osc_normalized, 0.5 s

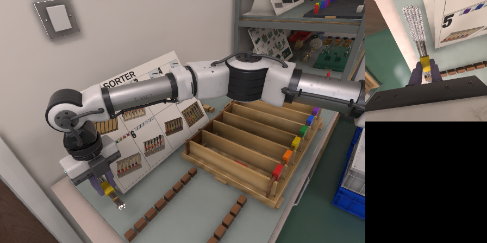R 798 355 898, 0 0 -100, -7 -100 0, 20. Base. Camera 404 451 1308, 58 -58 -58, -75 -65 -10

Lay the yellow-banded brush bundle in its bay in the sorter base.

[-0.444, -0.016, 0.214, 0.000, 0.000, 0.000, 1.00, 0.000, 0.000, 0.000]
